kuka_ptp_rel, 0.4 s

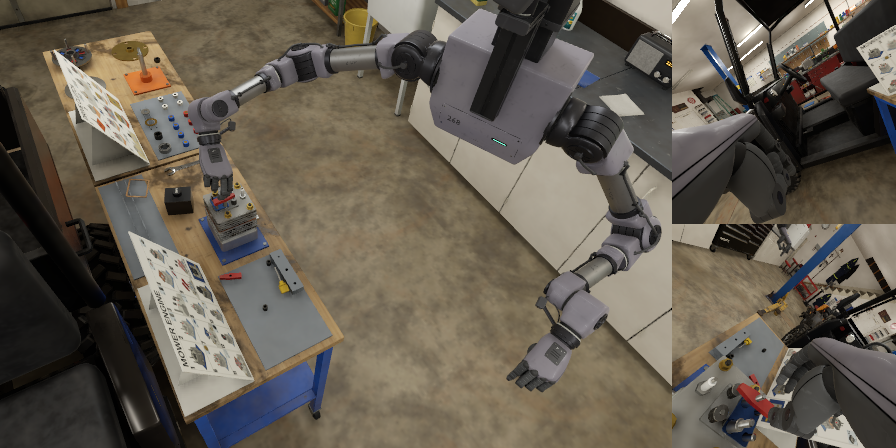R joints 2 65 83 102 -69 -85, 441 -552 242, 22 -4 -97, 38 92 4, 30, tips 15 24 124, 22 69 125, 5 69 125, -11 40 64, -27 38 57. L joints -25 41 123 23 -36 23, 435 359 236, 32 -14 -94, -94 9 -34, 0, tips 21 -44 80, 20 -47 125, 5 -44 74, -11 -40 66, -27 -37 60. Torso joints 636. Base. Camera 1035 166 1256, -55 -30 -78, -57 81 9

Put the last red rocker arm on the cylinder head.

R: PTP_REL {A1 -0.25, A2 0.67, A3 0.36, A4 0.60, A5 0.20, A6 0.24}
R: GRIP(32.6)
R: SET_ring({ring_x 0.2, ring_y 0.2, ring_z 1.3})
R: SET_little({little_x 0.1, little_y -0.4, little_z 1.5})
